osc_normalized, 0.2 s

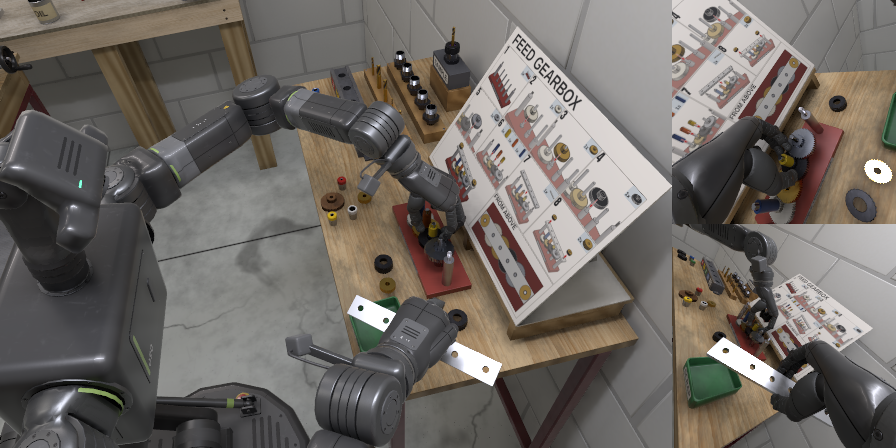R 508 -107 138, 25 28 -93, 62 69 37, 26, tips 15 25 124, 24 66 126, 6 67 125, -10 43 56, -22 42 51. L 595 133 76, 0 0 -100, -87 49 0, 28, tips 15 -25 125, 23 -69 126, 7 -68 125, -10 -40 63, -21 -39 58. Base. Camera 404 -448 782, 2 67 -74, 98 -14 -10

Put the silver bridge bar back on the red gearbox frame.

[0.000, 0.000, 0.000, 0.000, 0.000, 0.000, 0.76, 0.000, 0.000, 0.000, 0.000, 0.000, 0.000, 0.000, 0.000, 0.000, 0.000, 0.000, 0.000, 0.000, 0.000, 0.000, 0.000, -0.001, 0.012, 0.000, 0.000, 0.000, 0.42, 0.000, 0.000, 0.000, 0.000, 0.000, 0.000, 0.000, 0.000, 0.000, 0.001, 0.000, 0.007, 0.000, -0.002, 0.006, 0.000, 0.000, 0.000]
